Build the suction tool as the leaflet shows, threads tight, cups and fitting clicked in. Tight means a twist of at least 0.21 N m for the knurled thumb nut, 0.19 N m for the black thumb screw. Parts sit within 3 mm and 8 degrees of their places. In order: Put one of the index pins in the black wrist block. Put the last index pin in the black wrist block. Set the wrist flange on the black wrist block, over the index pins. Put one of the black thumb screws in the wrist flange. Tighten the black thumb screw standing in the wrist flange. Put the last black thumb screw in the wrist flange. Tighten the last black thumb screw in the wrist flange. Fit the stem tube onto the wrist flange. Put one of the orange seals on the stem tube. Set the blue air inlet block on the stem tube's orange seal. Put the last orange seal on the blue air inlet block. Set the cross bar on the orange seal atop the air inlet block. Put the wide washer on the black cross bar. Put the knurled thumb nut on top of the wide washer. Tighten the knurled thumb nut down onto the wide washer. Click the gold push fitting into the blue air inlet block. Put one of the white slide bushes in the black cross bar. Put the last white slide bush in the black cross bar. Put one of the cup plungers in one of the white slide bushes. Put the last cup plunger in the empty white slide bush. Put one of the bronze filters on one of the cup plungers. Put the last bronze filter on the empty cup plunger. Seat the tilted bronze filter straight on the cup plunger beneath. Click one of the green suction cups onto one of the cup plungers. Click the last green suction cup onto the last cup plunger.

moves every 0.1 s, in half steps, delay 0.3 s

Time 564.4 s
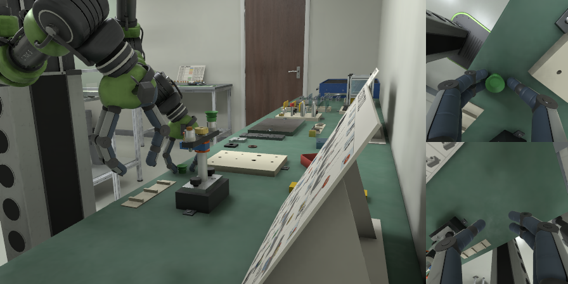C513 R468533385500600500420500439040t500471645i512528647m488528647e391492430 L477569492497600500599503512032t500525645i512477646m488476646e425483561

Lt500496500i500505500m500504500
Li500505500m500504500
Lt500496500i500505500m500504500
Lt500501500i500501500m500504500
Lm500499500
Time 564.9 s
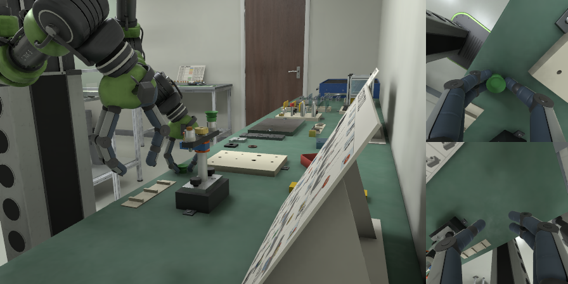C513 R468533384500600500420500439040t500471645i512528647m488528647e391492430 L477569492496600500599504512020t500520645i512484647m488482646e425483561

L498494501t500494498i500505498m500504499
L498486501t500487495i500510496m500508497
L499474503t500484494i500512495m500512496
L499466503
L499472503m500512496
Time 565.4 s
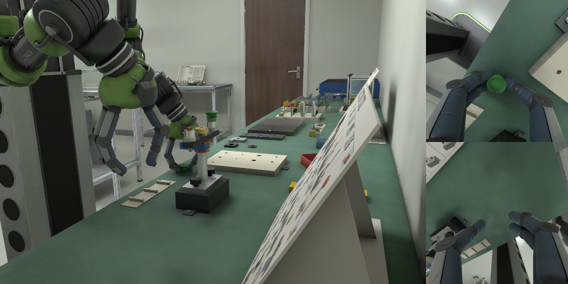C513 R468533384500600500420500439040t500471645i512528647m488528647e391492430 L477569492497600500599503512017t500519645i512486646m488484646e425483561

Li500511496
hold
hold
L500498500
hold
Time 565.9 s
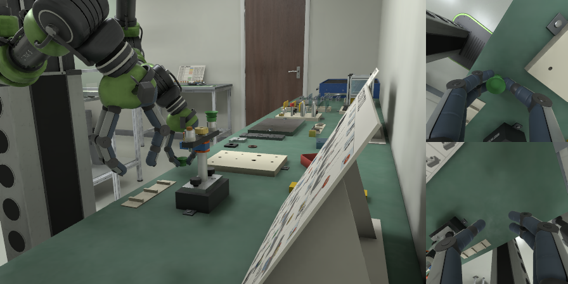C513 R468533385500600500420500439040t500471645i512528647m488528647e391492430 L477564492497600500599504512014t500517644i512487646m488485646e424482563

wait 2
L500480485
L499458469
L497430444498500501500
L494410428
L494396416
L496390407499500503500
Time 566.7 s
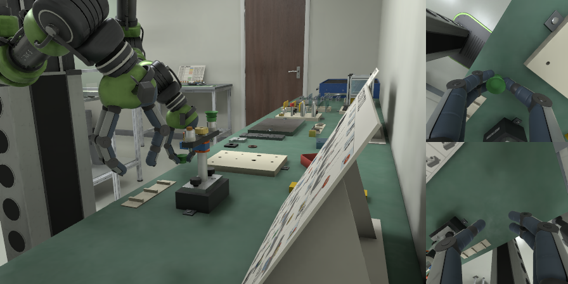C513 R468533385500600500420500439040t500471645i512528647m488528647e391492430 L477561489497600500599503512014t500517644i512487646m488485646e425482563

L501386403
L502386401497500503500
L504386400
L504388400497500503500
L509400394
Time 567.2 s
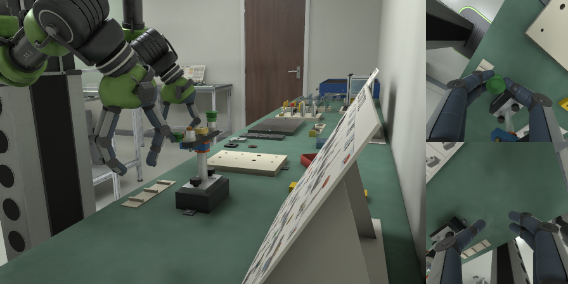C513 R468533384500600500420500439040t500471645i512528647m488528647e391492430 L477540472496600498599504512014t500517644i512487646m488485646e434487554

L517418388
L528446378
L535468373
L539486377
L536498388
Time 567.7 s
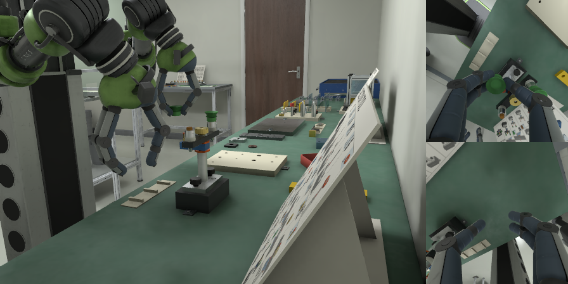C513 R468533384500600500420500439040t500471645i512528647m488528647e391492430 L479521451495600497599506512014t500517644i512488646m488485646e442493532

L530512411498500501500
L524520436
L514518464
Lt500488496m500512495
hold
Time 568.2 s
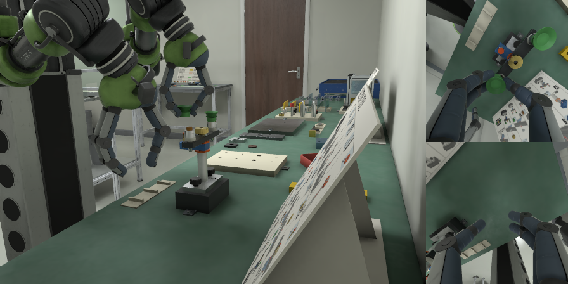C513 R468534384500600500420500439040t500471645i512528647m488528647e391492430 L486519430494600497599506512014t500517644i512488646m488485646e449492507

hold
hold
L503504501
L504510501499500498500
L503512501
L501512502
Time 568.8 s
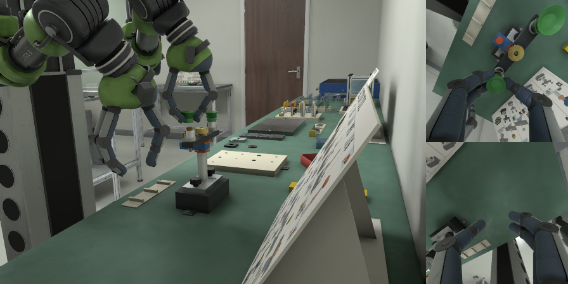C513 R468533384500600500420500439040t500471645i512528647m488528647e391492430 L487522425494600497599506512014t500517644i512488646m488485646e450491504

L499510503
L499508503
L499508503
L499506503
hold
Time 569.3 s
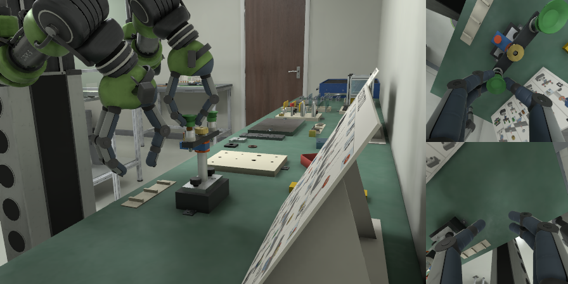C513 R468533384500600500420500439040t500471645i512528647m488528647e391492430 L488524425495600496599506512014t500517644i512488646m488485646e450492504

hold
hold
L499502503t500484494i500511496m500514494
L499504503t500483492i500512495m500515493
L499506503t500482492i500513495
L499508503t500483493m500516493
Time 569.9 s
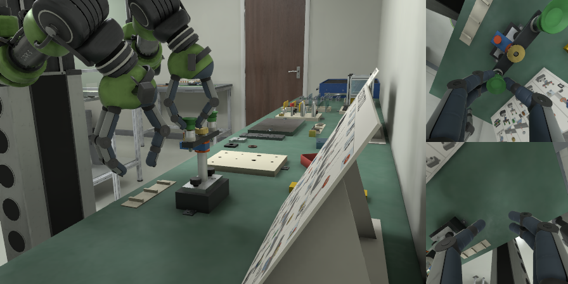C513 R468533384500600500420500439040t500471645i512528647m488528647e391492430 L488525425495600496599506512014t500517644i512488646m488485646e450492505

hold
L501508502
hold
hold
L498502501
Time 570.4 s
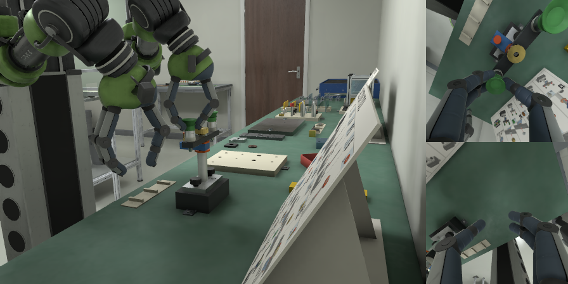C513 R468533384500600500420500439040t500471645i512528647m488528647e391492430 L488526425495600496599506512013t500516644i512488646m488485646e450492505

L498496501
L498492501
L499486503
L496482501
L496480501
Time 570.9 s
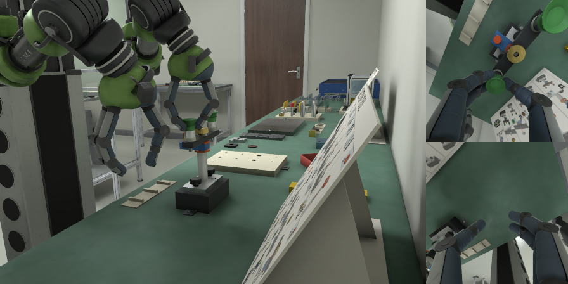C513 R468533384500600500420500439040t500471645i512528647m488528647e391492430 L488526425495600496599506512013t500516644i512488646m488485646e450492505

hold
hold
L498496501
hold
hold
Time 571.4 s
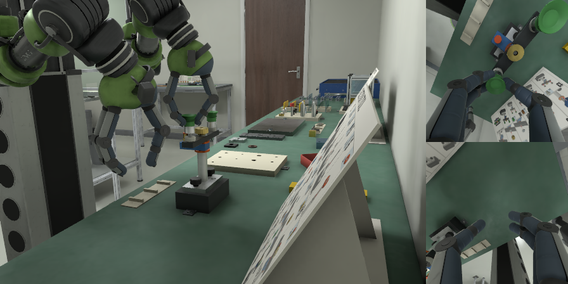C513 R468533384500600500420500439040t500471645i512528647m488528647e391492430 L488523425495600496599505512013t500517644i512488646m488485646e450491504

L499504503
L499510503
L499514503
L499512503t500487495i500510496m500513495
Lt500496499i500503499m500504499
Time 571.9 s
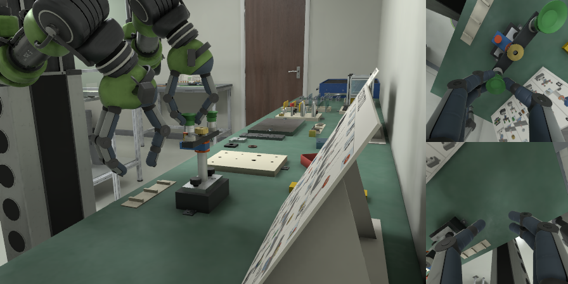C513 R468533384500600500420500439040t500471645i512528647m488528647e391492430 L488523425495600497599505512013t500517644i512488646m488485646e450491504

Lt500501500i500499500m500499500
Lt500502500i500498500m500498500
L499500503t500503500i500497500m500497500
Lt500504500i500496500m500496500
Lt500512500i500484500m500489500
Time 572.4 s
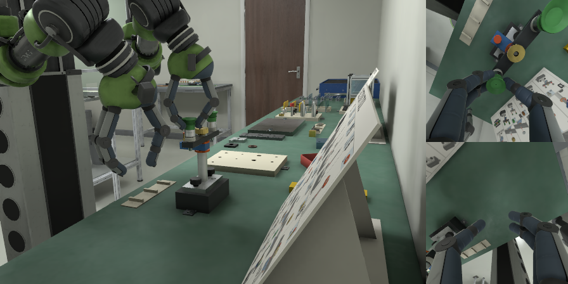C513 R468533384500600500420500439040t500471645i512528647m488528647e391492430 L488525425495600497599506512015t500518644i512487646m488484646e450492504

Lt500510501i500486500
Lt500506501
hold
L499498503
L498488501
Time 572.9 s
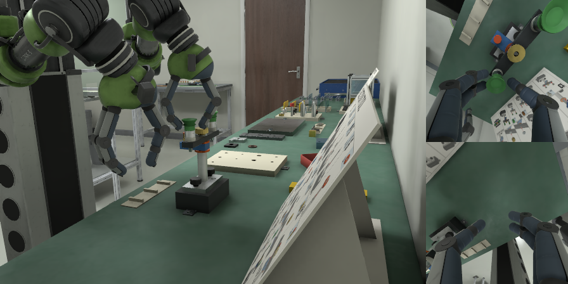C513 R468533384500600500420500439040t500471645i512528647m488528647e391492430 L488525425495600496599506512037t500528645i512475646m488474646e450492505

L498476501
L497462499
L498454501
L498462501
hold
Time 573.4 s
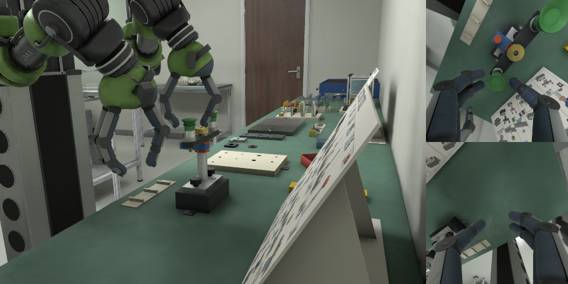C513 R468533384500600500420500439040t500471645i512528647m488528647e391492430 L488523425495600496599506512042t500530645i512471646m488471646e450492504

hold
hold
L499498503
hold
hold
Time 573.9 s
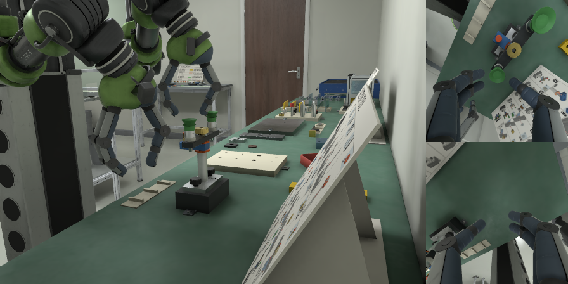C513 R468533384500600500420500439040t500471645i512528647m488528647e391492430 L488518425495600496599506512042t500530645i512471646m488471646e450491502

hold
L512484517
L530472535500496500500t500505500i500495500m500495500
L557474562499488498500t500513500i500487500m500487500
L581486583501480497500t500514500i500487500m500487500
L599496601503472497500
L608502610503466497500t500504500i500496500
L612506616503462497500
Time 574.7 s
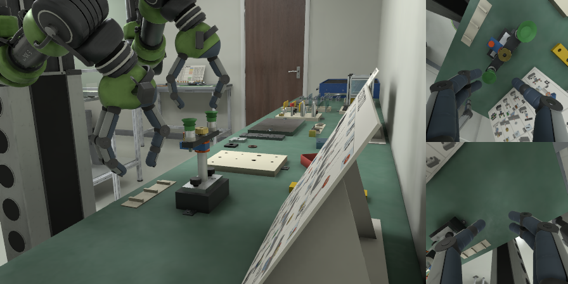C513 R468533384500600500420500439040t500471645i512528647m488528647e391492430 L494515430495600496599505515056t500537645i512464646m488464646e451491503

L614510615503460495500
L614510615505460494500
L612510616505460494500
L615514617505462496500
L613524613505466496500
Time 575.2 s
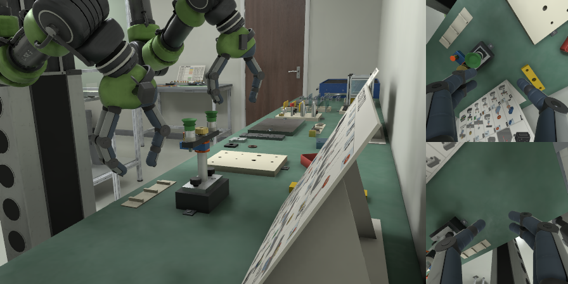C513 R468533384500600500420500439040t500471645i512528647m488528647e391492430 L515515451497600497592504538069t500544645i512458646m488458646e453492510

L595550594505474496500
L566574569503484497500
L538584540
L517578520501496497500
L505554509
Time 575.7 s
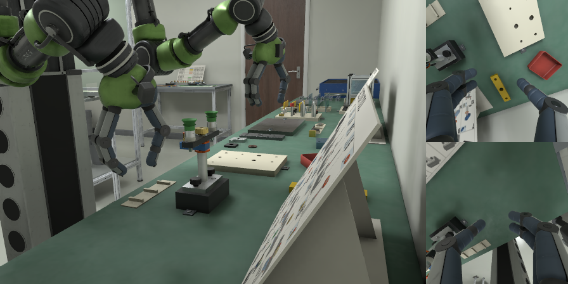C513 R468533384500600500420500439040t500471645i512528647m488528647e391492430 L537521472499600499581501558069t500544645i512458646m488458646e457492512

hold
hold
hold
hold
L498500501
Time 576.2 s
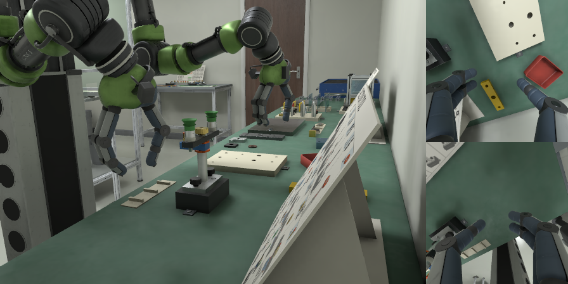C513 R468533384500600500420500439040t500471645i512528647m488528647e391492430 L540533476500600500580500560069t500544645i512458646m488458646e456492514

hold
hold
hold
hold
hold
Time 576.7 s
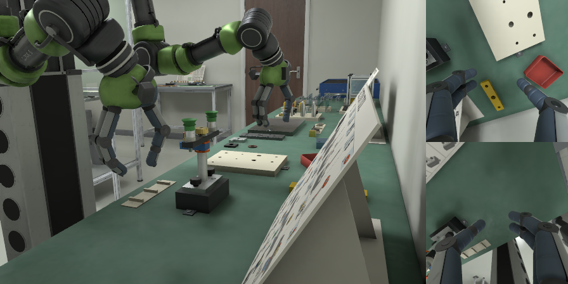C513 R468533384500600500420500439040t500471645i512528647m488528647e391492430 L540533476500600500580500560069t500544645i512458646m488458646e456492514

hold
hold
L498498501
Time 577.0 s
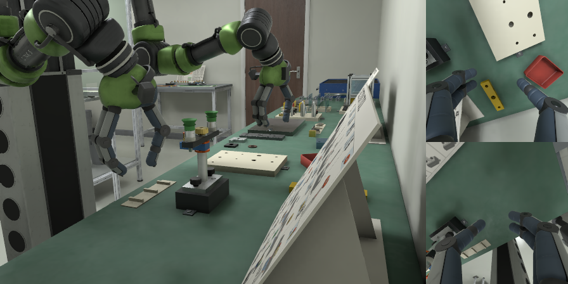C513 R468533384500600500420500439040t500471645i512528647m488528647e391492430 L540533476500600500580500560069t500544645i512458646m488458646e456492514

done
